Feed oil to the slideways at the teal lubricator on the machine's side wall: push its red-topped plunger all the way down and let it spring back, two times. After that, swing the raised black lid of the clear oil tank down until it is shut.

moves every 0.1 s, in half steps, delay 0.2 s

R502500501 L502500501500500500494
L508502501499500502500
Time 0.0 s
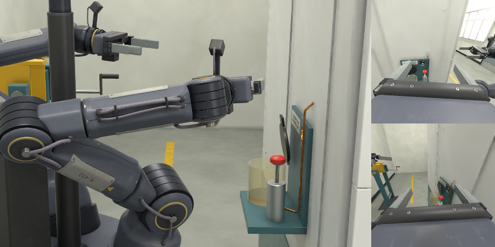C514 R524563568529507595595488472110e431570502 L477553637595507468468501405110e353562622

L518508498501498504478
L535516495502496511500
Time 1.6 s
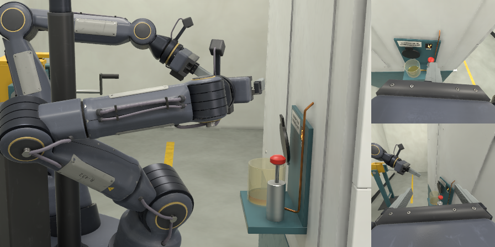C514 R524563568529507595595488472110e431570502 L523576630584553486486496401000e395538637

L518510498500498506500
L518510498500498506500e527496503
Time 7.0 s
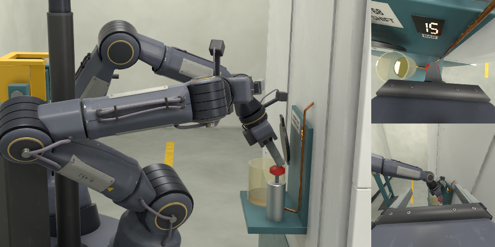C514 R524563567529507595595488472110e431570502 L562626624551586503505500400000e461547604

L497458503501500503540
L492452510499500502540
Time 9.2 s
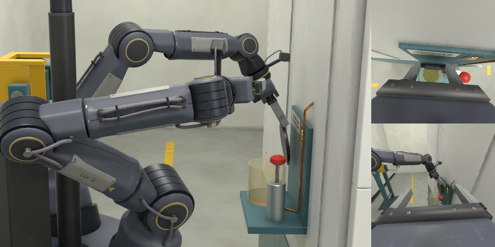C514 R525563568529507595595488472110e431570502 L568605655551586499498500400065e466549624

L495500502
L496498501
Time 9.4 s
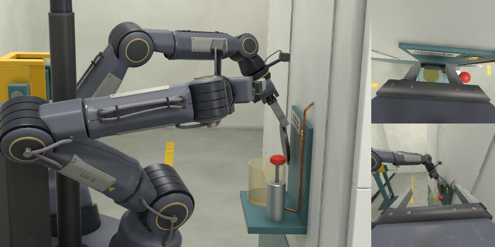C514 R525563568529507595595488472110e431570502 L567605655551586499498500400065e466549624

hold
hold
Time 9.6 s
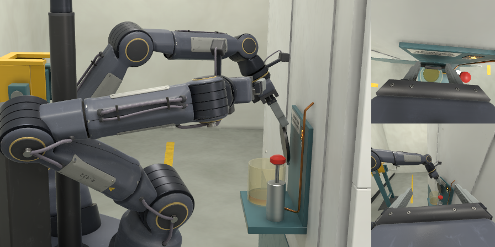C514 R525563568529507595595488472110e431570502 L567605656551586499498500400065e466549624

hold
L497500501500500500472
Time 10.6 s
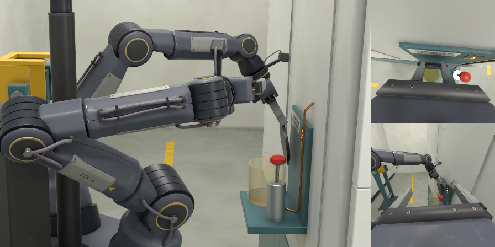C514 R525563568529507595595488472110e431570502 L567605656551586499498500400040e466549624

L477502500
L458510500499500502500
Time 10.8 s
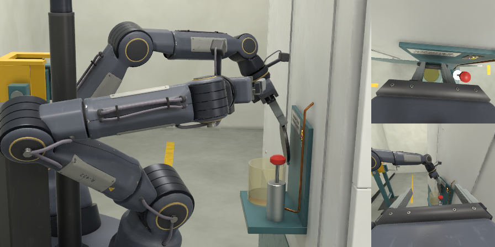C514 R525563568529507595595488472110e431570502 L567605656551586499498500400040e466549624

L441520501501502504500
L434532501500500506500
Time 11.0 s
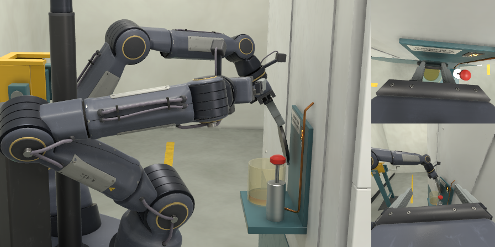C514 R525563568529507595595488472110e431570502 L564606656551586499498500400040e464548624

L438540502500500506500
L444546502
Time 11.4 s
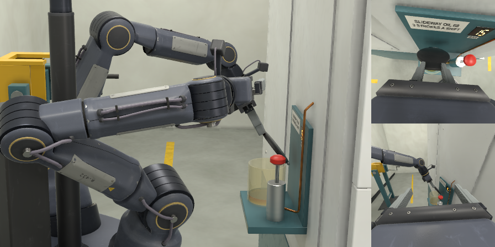C514 R524563568529507595595488472110e431570502 L551614656549587499498500400040e455542623

L466564501499500504505
L477562500
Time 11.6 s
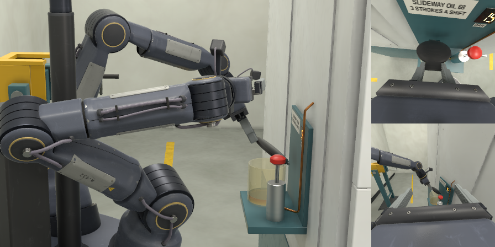C514 R524563568529507595595488472110e431570502 L546620656548588499498500400040e452541624

L485552501
L491538501501500503500
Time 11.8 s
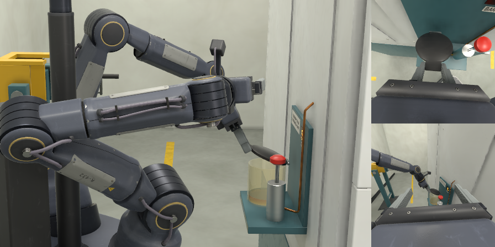C514 R524563568529507595595488472110e431570502 L543627656548588499498500400040e452541625

L496528501
L498516499499500502500
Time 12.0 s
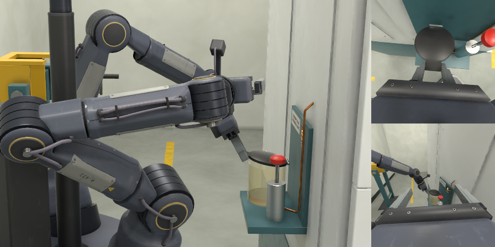C514 R524563568529507595595488472110e431570502 L542632656548588499498500400040e452541626

L498508499
L500504500
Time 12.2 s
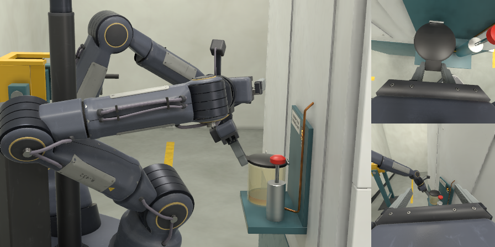C514 R525563568529507595595488472110e431570502 L541635656547588499498500400040e454542627

L500504500
L500502500
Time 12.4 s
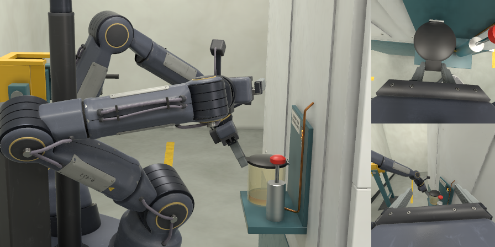C514 R524563568529507595595488472110e431570502 L541635656547588499498500400040e454542627

L500502500
L500504500
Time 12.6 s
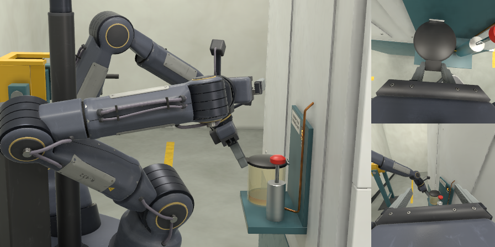C514 R524563568529507595595488472110e431570502 L541636656547588499498500400040e454542627

L500506500
hold
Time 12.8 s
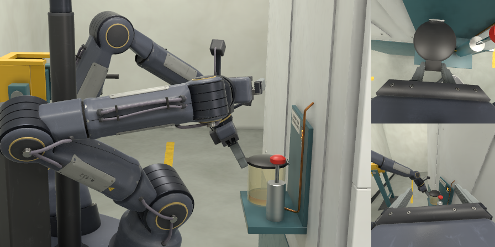C514 R524563568529507595595488472110e431570502 L541636656547588499498500400040e454542627

hold
L500500500500500500500
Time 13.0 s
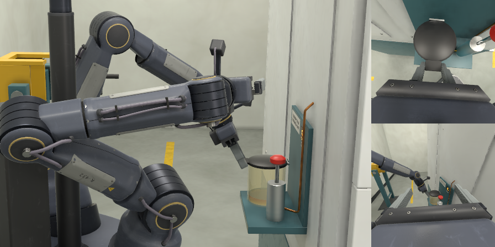C514 R524563568529507595595488472110e431570502 L541636656547588499498500400040e455543627

hold
hold
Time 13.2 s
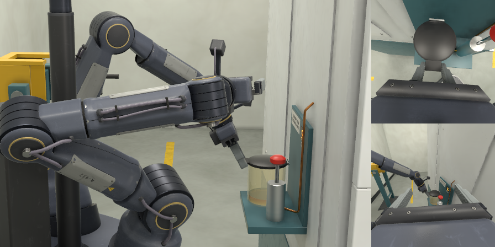C514 R524563568529507595595488472110e431570502 L541636656547588499498500400040e455543627

hold
hold
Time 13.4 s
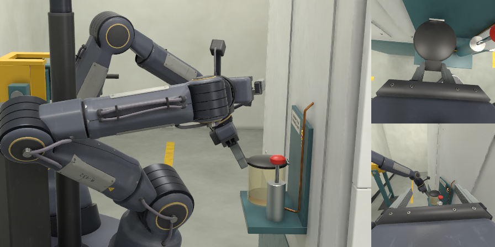C514 R524563568529507595595488472110e431570502 L541636656547588499498500400040e455543627

hold
hold
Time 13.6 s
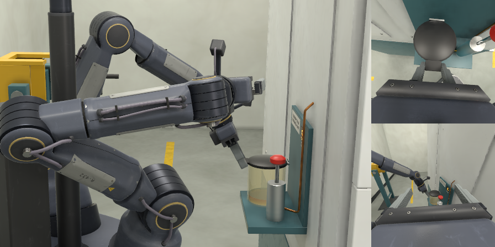C514 R524563568529507595595488472110e431570502 L541636656547588499498500400040e455543627

hold
L500500500500500500540
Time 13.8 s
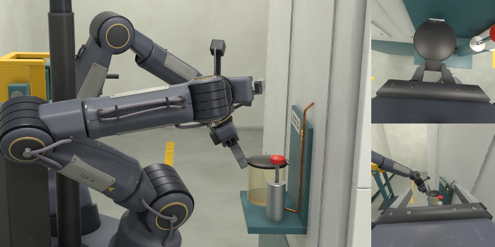C514 R524563568529507595595488472110e431570502 L541636656547588499498500400040e455543627

hold
hold
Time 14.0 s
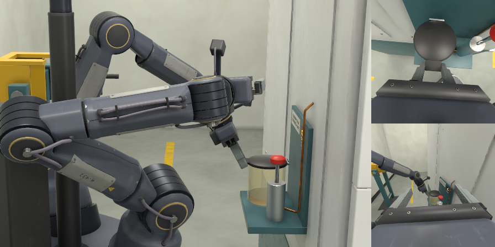C514 R524563568529507595595488472110e431570502 L541636656547588499498500400040e455543627

hold
hold
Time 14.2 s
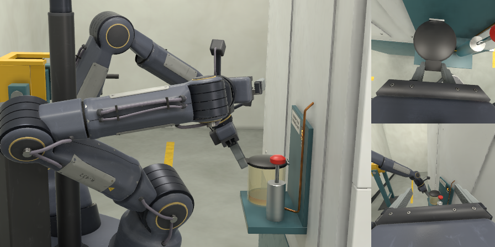C514 R524563568529507595595488472110e431570502 L541636656547588499498500400041e455543627

L497498501
hold
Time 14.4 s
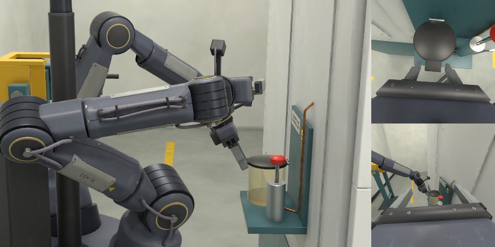C514 R525563568529507595595488472110e431570502 L542636656547588499498500400070e455543627

hold
L496498499
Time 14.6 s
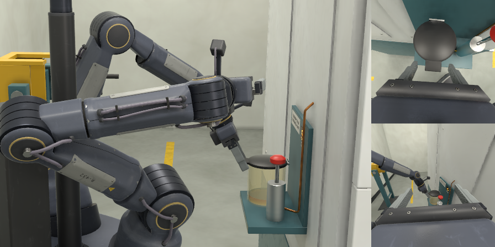C514 R525563568529507595595488472110e431570502 L542636656547588499498500400080e455543627

L492494499
L485486501
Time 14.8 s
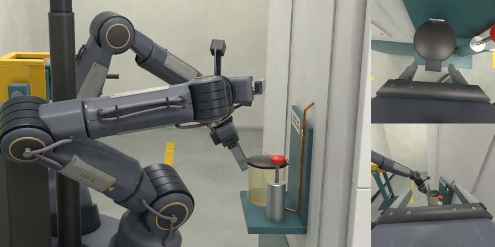C514 R525563568529507595595488472110e431570502 L541636656547588499498500400080e455543627

L477470500
L470452502
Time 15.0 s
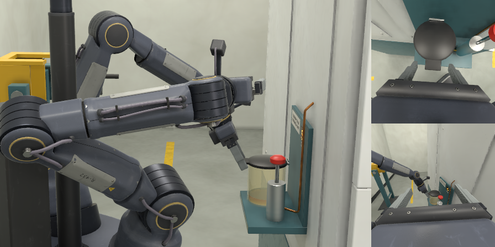C514 R525563568529507595595488472110e431570502 L541635656547588499498500400080e454542627

L466434501
L466426501
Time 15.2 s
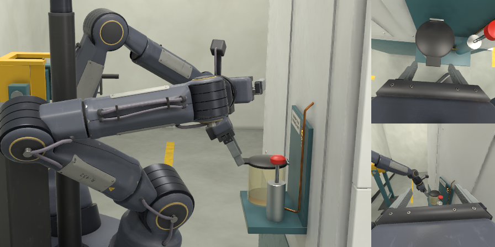C514 R525563568529507595595488472110e431570502 L538631656547588499498500400080e451541627

L472430501
L481444500
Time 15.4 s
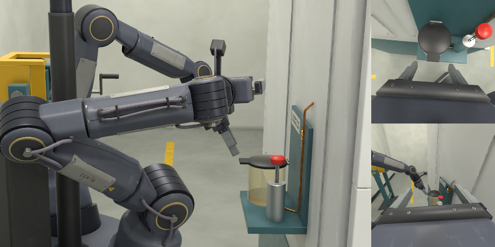C514 R525563568529507595595488472110e431570502 L534623656547588499498500400080e445538626

L489460501
L494476500
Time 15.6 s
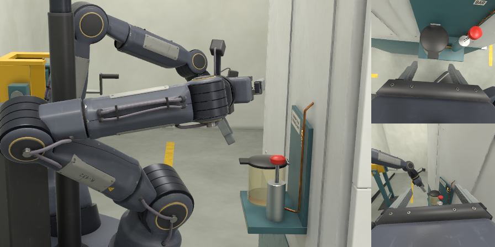C514 R524563568529507595595488472110e431570502 L531616656547588499498500400080e439536625

hold
hold
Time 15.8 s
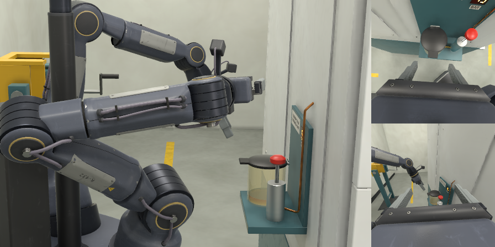C514 R524563568529507595595488472110e431570502 L530613656547588499498500400080e436536624

hold
hold
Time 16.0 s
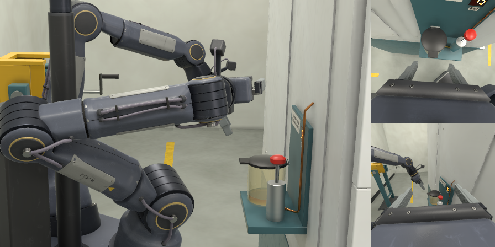C514 R524563568529507595595488472110e431570502 L530612656547588499498500400080e436535624

hold
L500498500
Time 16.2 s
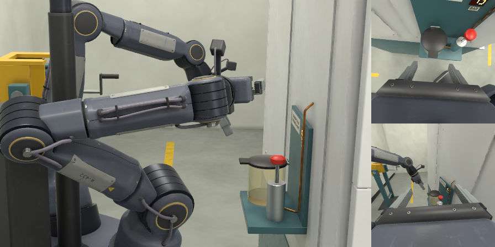C514 R524563568529507595595488472110e431570502 L530612656547588499498500400080e436535624

L501498498
hold
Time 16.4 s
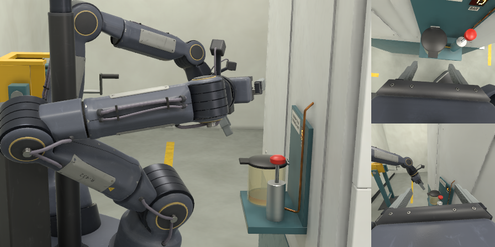C514 R524563568529507595595488472110e431570502 L530612656547588499498500400080e436535624

hold
hold
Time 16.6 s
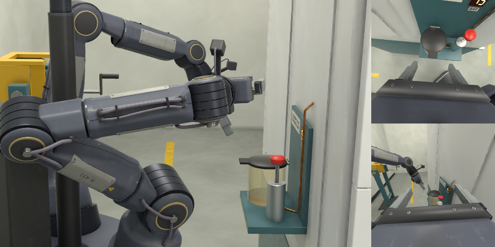C514 R524563568529507595595488472110e431570502 L530612656547588499498500400080e436536624

hold
hold
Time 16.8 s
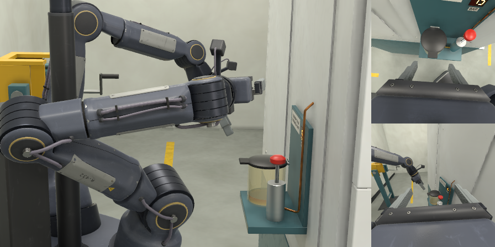C514 R524563568529507595595488472110e431570502 L530612656547588499498500400080e436536624

hold
hold
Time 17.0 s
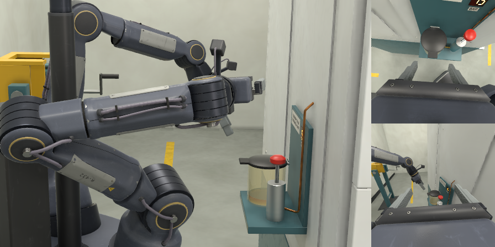C514 R524563568529507595595488472110e431570502 L530612656547588499498500400080e436536624

hold
hold
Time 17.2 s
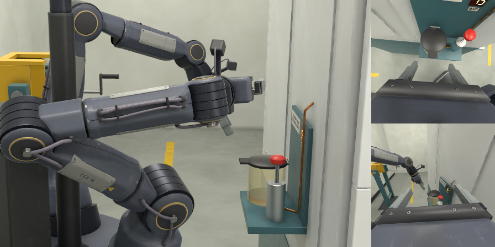C514 R524563568529507595595488472110e431570502 L530612656547588499498500400080e436536624

hold
hold
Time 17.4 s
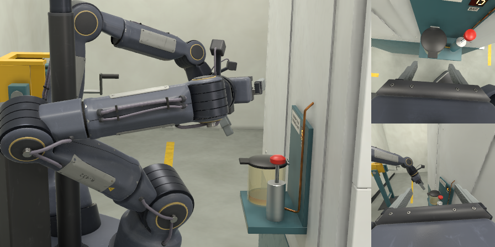C514 R524563568529507595595488472110e431570502 L530612656547588499498500400080e436536624

hold
hold
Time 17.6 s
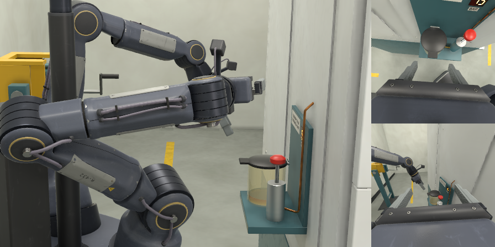C514 R524563568529507595595488472110e431570502 L530612656547588499498500400080e436536624

hold
hold
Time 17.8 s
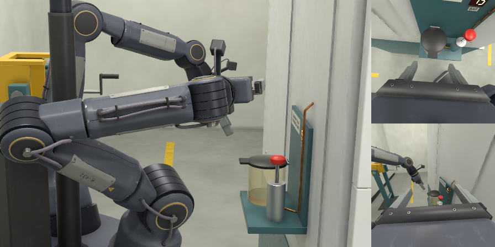C514 R524563568529507595595488472110e431570502 L530612656547588499498500400080e436536624

hold
